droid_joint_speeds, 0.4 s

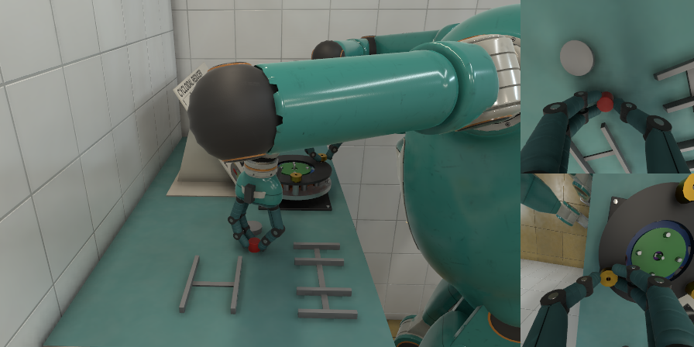R joints 83 50 -64 126 84 -95 53, 348 -92 93, -1 0 -100, 78 62 0, 16, tips 0 -17 145, 12 15 145, -12 17 146. L joints 79 76 -81 130 -107 71 -107, 364 233 22, 7 0 -100, -100 3 -7, 14, tips 0 16 146, 12 -16 146, -12 -15 147. Torso joints 462. Base. Camera 41 829 452, 43 -81 -39, -89 -46 0

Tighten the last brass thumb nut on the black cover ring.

[-0.09, -0.06, 0.10, 0.00, -0.05, -0.10, 2.24, 1.00, 0.000, -0.003, 0.001, 0.000, 0.003, 0.003, 0.000, 0.002, 0.001, 0.00, 0.00, 0.00, 0.00, 0.00, 0.00, 0.00, 1.00, 0.000, 0.000, 0.000, 0.000, 0.000, 0.000, 0.000, 0.000, 0.000, 0.000, 0.000, 0.000, 0.000]
